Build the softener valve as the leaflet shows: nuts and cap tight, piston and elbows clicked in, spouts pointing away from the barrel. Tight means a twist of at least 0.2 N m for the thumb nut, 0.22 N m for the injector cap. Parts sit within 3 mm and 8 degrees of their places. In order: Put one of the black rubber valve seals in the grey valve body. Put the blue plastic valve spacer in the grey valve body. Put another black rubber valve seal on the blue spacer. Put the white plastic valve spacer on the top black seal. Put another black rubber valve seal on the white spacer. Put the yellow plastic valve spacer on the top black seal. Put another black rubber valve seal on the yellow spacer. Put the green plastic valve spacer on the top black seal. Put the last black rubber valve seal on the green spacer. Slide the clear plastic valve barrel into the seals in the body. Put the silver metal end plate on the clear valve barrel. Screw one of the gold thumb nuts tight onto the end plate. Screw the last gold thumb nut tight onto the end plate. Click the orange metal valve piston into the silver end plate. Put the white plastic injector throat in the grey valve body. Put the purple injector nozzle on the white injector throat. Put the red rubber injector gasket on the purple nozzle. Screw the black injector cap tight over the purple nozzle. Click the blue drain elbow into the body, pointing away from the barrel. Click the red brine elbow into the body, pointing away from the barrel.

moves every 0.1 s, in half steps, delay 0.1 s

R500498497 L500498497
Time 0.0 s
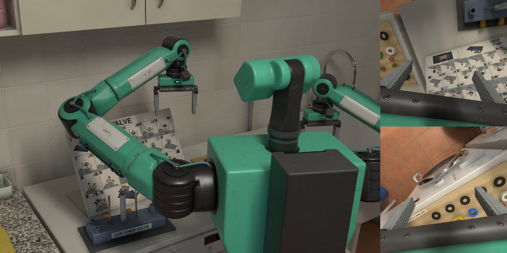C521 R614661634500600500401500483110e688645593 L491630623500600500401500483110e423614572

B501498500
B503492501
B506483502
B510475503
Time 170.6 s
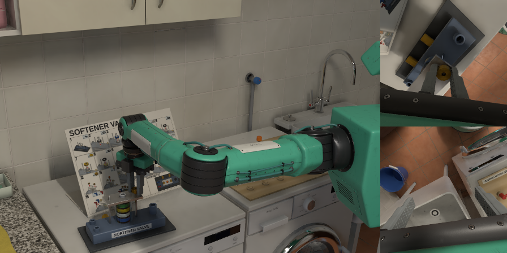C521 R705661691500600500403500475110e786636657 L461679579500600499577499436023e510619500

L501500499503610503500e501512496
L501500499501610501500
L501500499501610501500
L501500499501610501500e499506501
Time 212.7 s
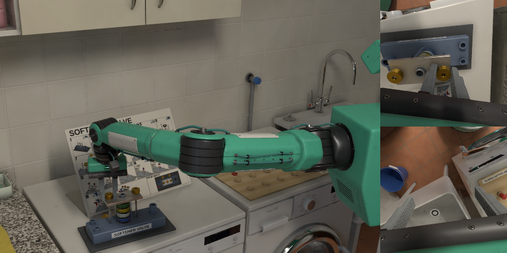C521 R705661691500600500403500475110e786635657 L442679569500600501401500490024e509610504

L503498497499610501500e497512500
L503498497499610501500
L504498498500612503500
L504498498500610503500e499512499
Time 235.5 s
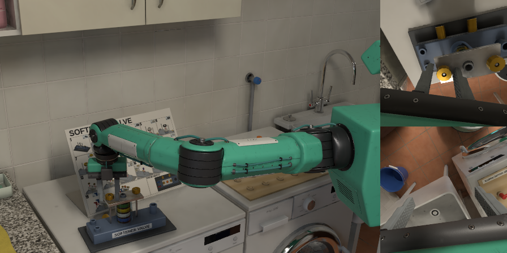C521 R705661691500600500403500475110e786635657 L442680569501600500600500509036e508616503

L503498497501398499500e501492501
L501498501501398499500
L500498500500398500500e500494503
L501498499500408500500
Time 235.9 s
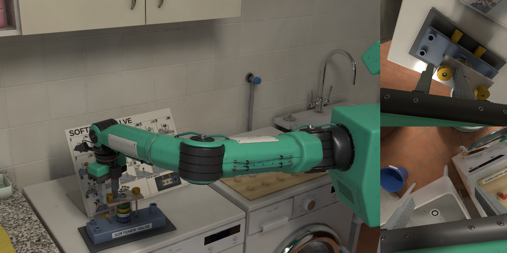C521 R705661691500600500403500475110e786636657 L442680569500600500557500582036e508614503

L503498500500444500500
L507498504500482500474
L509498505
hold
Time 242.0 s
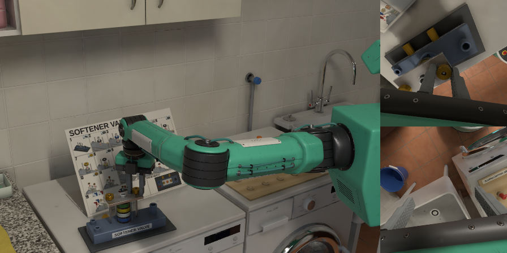C521 R705661691500600500403500475110e786635657 L461680579500600500598500478024e511615500

hold
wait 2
L500498500500520500500
L500498500500540500500
L501498499501550501500
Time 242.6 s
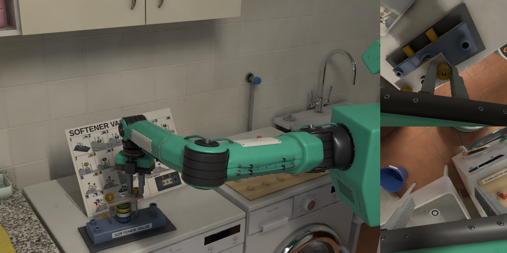C521 R705661691500600500403500475110e786635657 L461680579500600500595500470024e510615500

L501498499500490500500
hold
hold
hold
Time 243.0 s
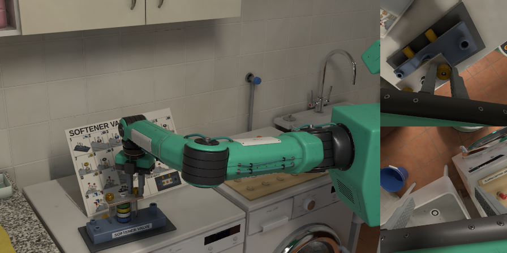C521 R705661691500600500403500475110e786635657 L461680579500600499595500470024e510614500

hold
L501498499500500500515
L501498499501500501513
hold
hold
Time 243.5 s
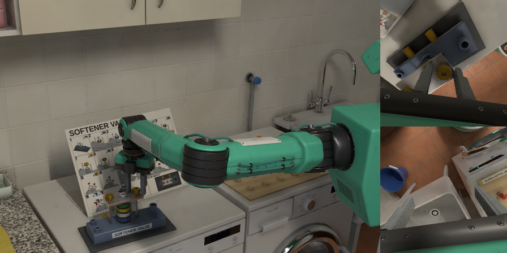C521 R705661691500600500403500475110e786635657 L461680579500600500595500470036e511614500

L501494499
L501482499
L504466501500502500500e497504503
L515444513500504500500e496504504
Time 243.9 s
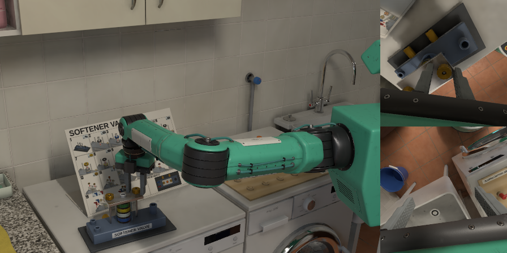C521 R705661691500600500403500475110e786635657 L461678579500600500595500470036e511614500

L528430531500506500504e489508512
L546442553500510500500
L559460572500512500500
L565474581497512500500
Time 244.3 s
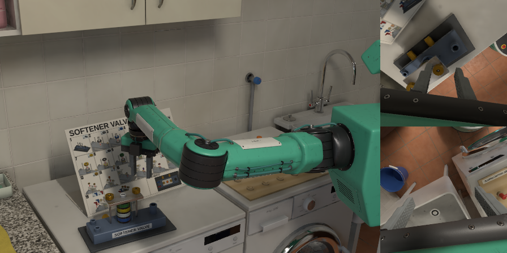C521 R705661691500600500403500475110e786635657 L465667584500600500594500467040e509615502

L568482583500512500500
L568488583500512500500
L569492582500512500500
L569498582500512500500
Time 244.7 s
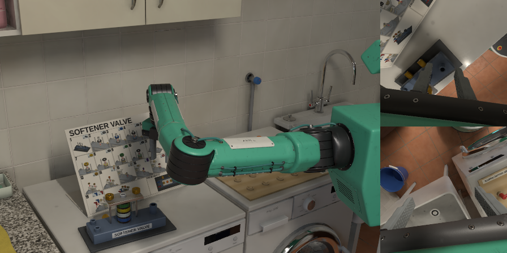C521 R705661691500600500403500475110e786635657 L481662605499600500590500457040e501618514

L568500583501512499500
L568500583501512499500
L568502583500512500500
L568504583500514500500
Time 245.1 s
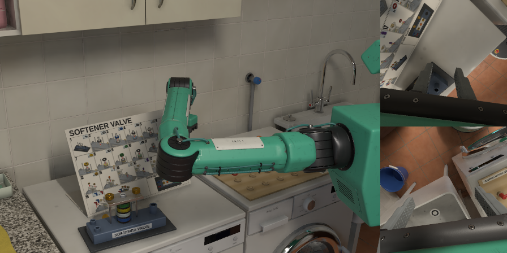C521 R705661691500600500403500475110e786635657 L495662623500600500586500449040e493626532

L566506585500514500500
L566508585500512500500e490538612
L566508582501512501500e496528605
L566508582503512500500
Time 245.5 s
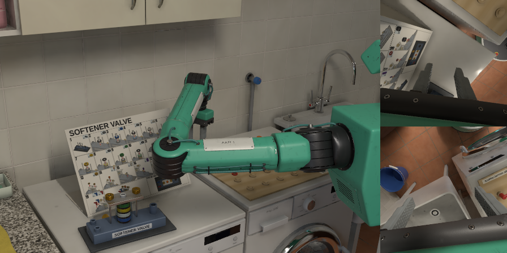C521 R705661691500600500403500475110e786635657 L508663640500600499581500442040e489636556

L568510583501512499500
L568512583500512500500e515506606
L566514582500512500500e517486594
L566512582503512500500e523484594
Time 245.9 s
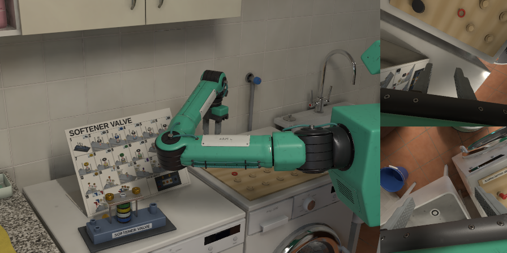C521 R705661691500600500403500475110e786636657 L523666659500600500576500434040e491640579

L566514582503512500500e528488594
L565516583500512500500e534496593
L565518583500512500500e541502594
L565520583503512500500
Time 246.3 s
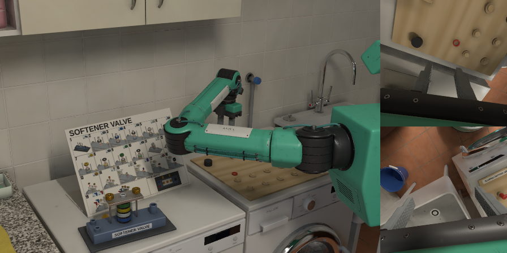C521 R705661691500600500403500475110e786635656 L539670680500600499568500427040e497637599

L565520581503512500500
L565520581501512499500
L563520582501514499500
L563524582503512500500
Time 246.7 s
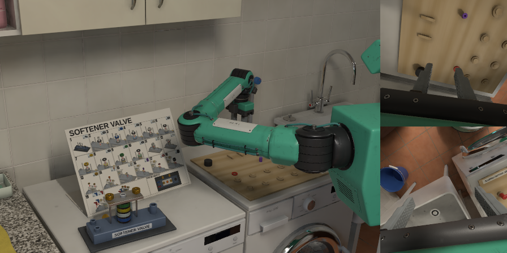C521 R705661691500600500403500475110e786635656 L554674698500600499561500421040e508639618

L563526582501512501500
L562526581501512501500
L562528581503512500500
L557530577503512500500
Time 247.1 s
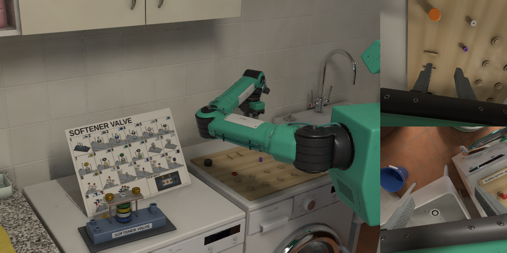C521 R705661691500600500403500475110e786635656 L568680716499600499554500416040e523639635

L550530567501510499500
L538522548501508499500
L521514527
L506506511503502500500
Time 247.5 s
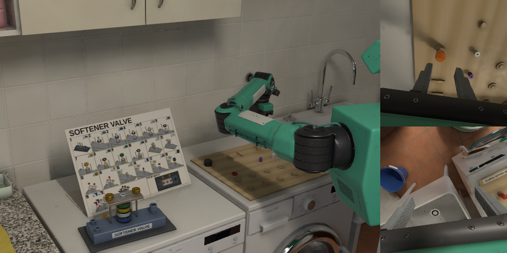C521 R706661691500600500403500475110e786635656 L579686731500600499547499412040e539640646

hold
hold
hold
hold
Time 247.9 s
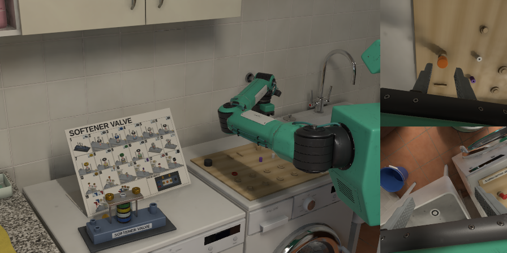C521 R705661691500600500403500475110e786635656 L580687733500600500546500411040e541640647

hold
L496498496
hold
hold
hold
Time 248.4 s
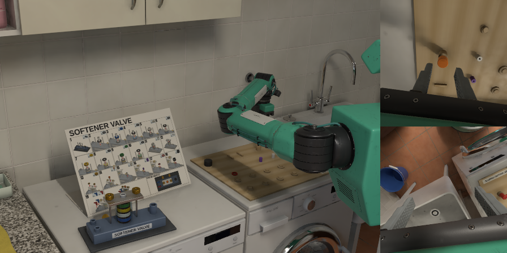C521 R705661691500600500403500475110e786635656 L580687732500600500546500411040e541640647

Re493512507 L496510499
L496524499
L496538499
L499542499
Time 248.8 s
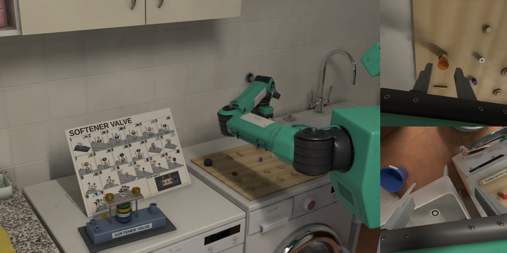C521 R706661691500600500403500475110e786637657 L580691733500600500546500411040e541643647

L498536496
L499520499
L500508497
L500502497
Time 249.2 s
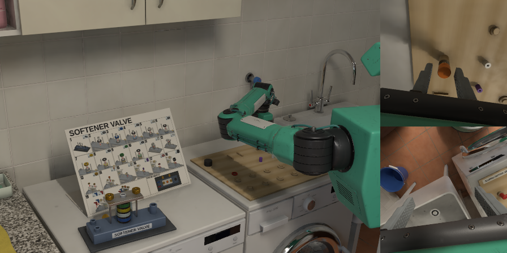C521 R705661691500600500403500475110e786636657 L579698733500600500546500411040e541646647

hold
L498498496500500500470
hold
hold
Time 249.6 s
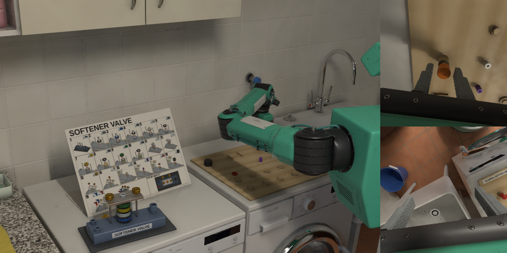C521 R705661691500600500403500475110e786637657 L580698733500600500546500411037e541646647

hold
L499496499
L499484499
L500468497
L498450496
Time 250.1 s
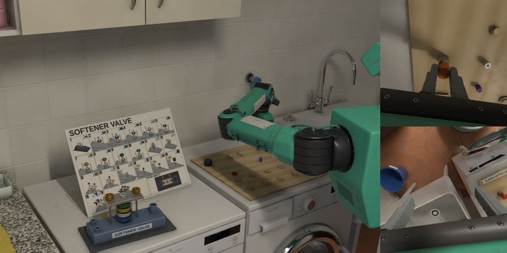C521 R705661691500600500403500475110e786637657 L580697733500600500546500411021e541646647

L495434493
L482426475
L465424455
L452432437499500499500
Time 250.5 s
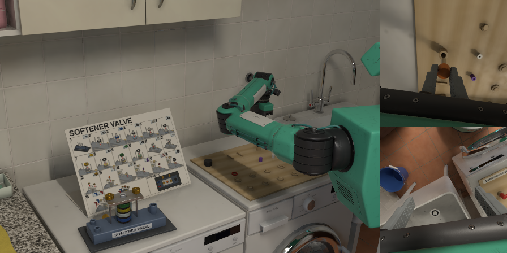C521 R706661691500600500403500475110e786636657 L579686732499600500546501411021e538640646

L443442426
L438454422
L437460421e428472437
L435466417e430472431
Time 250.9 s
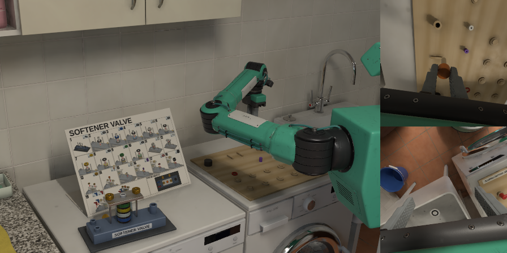C521 R705661691500600500403500475110e786637657 L568673719500600501546501411021e523636635

L434468415e434482427
L434472415e441484428
L434474415e442472418
L434478415
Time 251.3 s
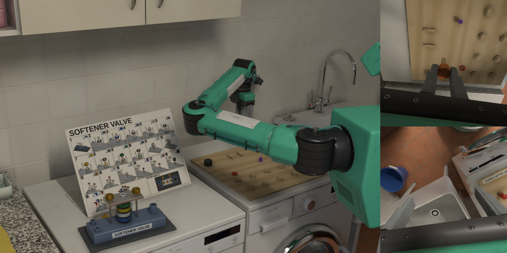C521 R705661691500600500403500475110e786636657 L552665699500600500546501411021e508630619

L434480415
L434482415
L432484414
L432484414
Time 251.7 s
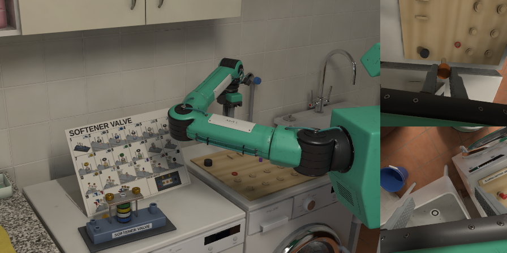C521 R705661691500600500403500475110e786637657 L538660682500600500546500411021e497628600

L434486415
L435486414
L435488414
L434490415
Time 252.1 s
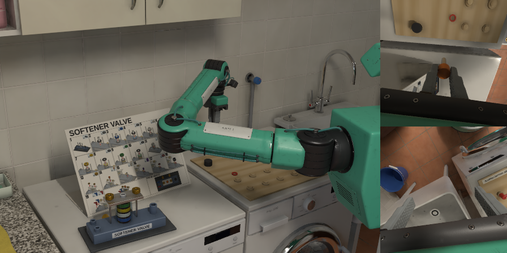C521 R705661691500600500403500475110e786637657 L523657663500600500546500411021e491629579

L435492417
L435492417
L435492417
L435492417
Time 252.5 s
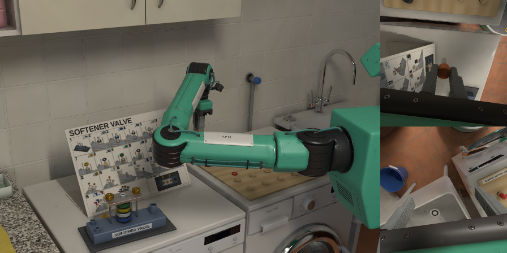C521 R705661691500600500403500475110e786637657 L508656645500600500546500411021e489630558

L434494415
L434496415
L435496417
L435498417
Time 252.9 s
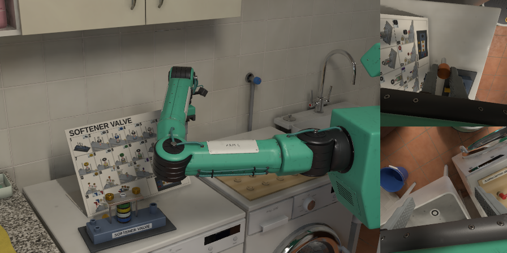C521 R705661691500600500403500475110e785637657 L495655629500600500546500411021e491631539

L435500417
L435500417
L435500417501500501500
L435502417
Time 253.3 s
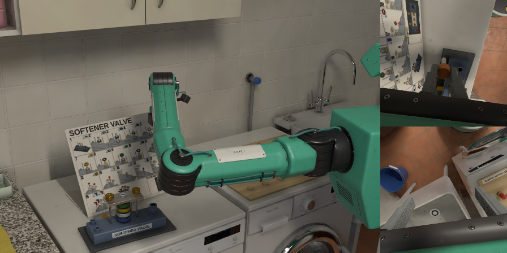C521 R705661691500600500403500475110e785637657 L479655609501600500546499411021e496632522

L437506415
Re497500503 L435508417e529472448
L437508418e532452450
L441510422e529454459
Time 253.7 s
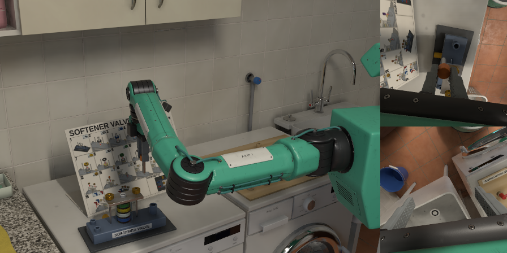C521 R705661691500600500403500475110e785637657 L464657591501600500546500411021e502629509

L446512429
L458510448
L474508466
L491502483
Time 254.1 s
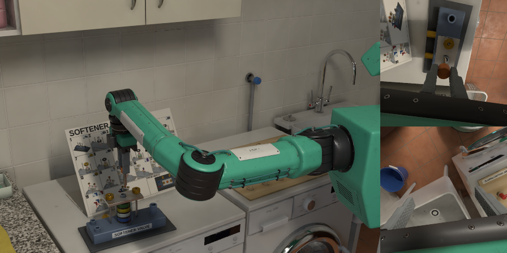C521 R705661691500600500403500475110e785637657 L452659576501600500546500411021e508623502

L500498494
hold
hold
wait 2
L506496500
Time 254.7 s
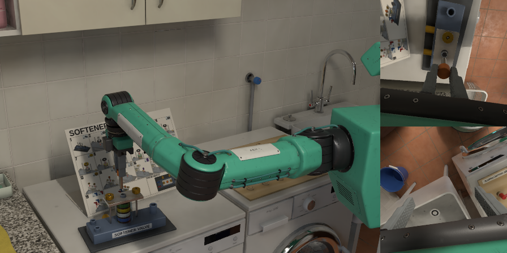C521 R705661691500600500403500475110e785637657 L450660574500600500546500411021e508622502

L507496501
hold
hold
hold
L503508497
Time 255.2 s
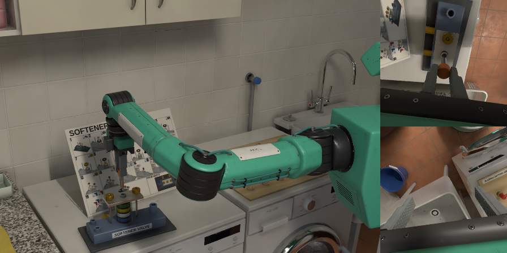C521 R705661691500600500403500475110e785637657 L451660574500600500546500411021e508622502

L504520496
L506524497
L504524498
L501518499
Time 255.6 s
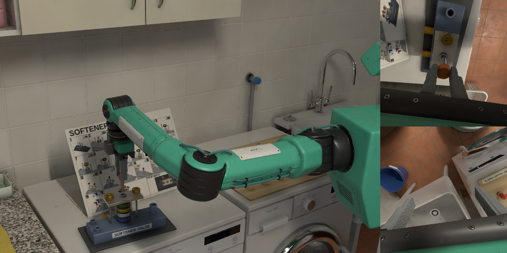C521 R705661691500600500403500475110e785637657 L451664574500600500546500411021e509622501

L501512499
L501506499
hold
hold
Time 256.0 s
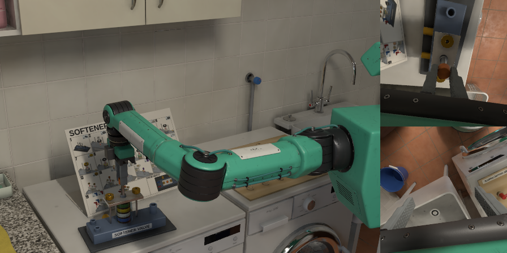C521 R705661691500600500403500475110e785637657 L451667574500600500546500411021e509622500

L501508499
L501520499
L503530497
L501534499
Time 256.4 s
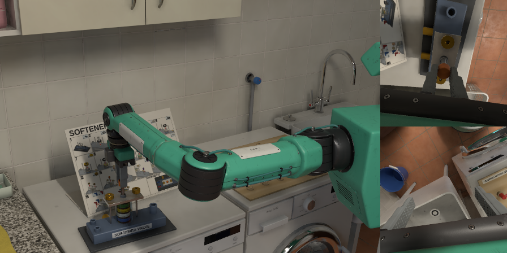C521 R705661691500600500403500475110e785637657 L451670574500600500546500411021e509622500

L501528499
L501518499e499506501
L503512497e499506501
L501506499e499502501
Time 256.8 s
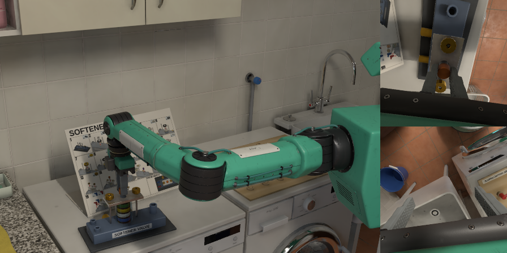C521 R705661691500600500403500475110e785637657 L451676574500600500546500411021e509623500

L501506499e499500501
Le499500501
hold
hold
L501500496
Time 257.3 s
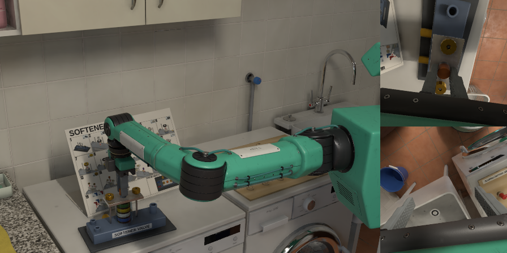C521 R705661691500600500403500475110e785637657 L451677574500600500546500411021e509623500

L501496496
L501494496
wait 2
L503496497
hold
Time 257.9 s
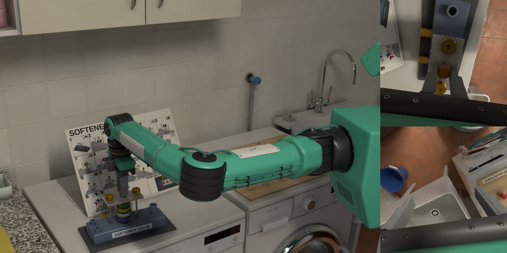C521 R705661691500600500403500475110e785637657 L451677574500600500546500411021e509623500

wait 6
L503498497500500500515
L503498497500500500513
hold
hold
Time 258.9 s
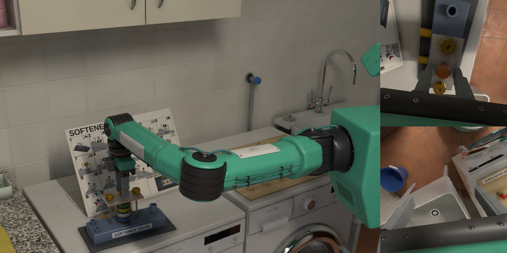C521 R705661691500600500403500475110e785637657 L451677574500600500546500411035e509623500

L501492501
L501478499
L506464503
L525450520
